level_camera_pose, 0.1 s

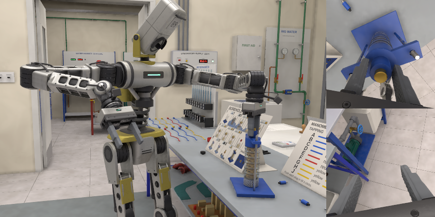R -101 219 862, 46 69 -55, -77 0 -64, 65. L 355 241 1114, 0 100 0, -65 0 -76, 39. Base. Camera 476, 0 13 99, 100 -1 0
R475555466546569445423500436065 L589560528500600500435500424039 B500500500

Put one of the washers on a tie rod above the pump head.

L591555530500600499435500424039
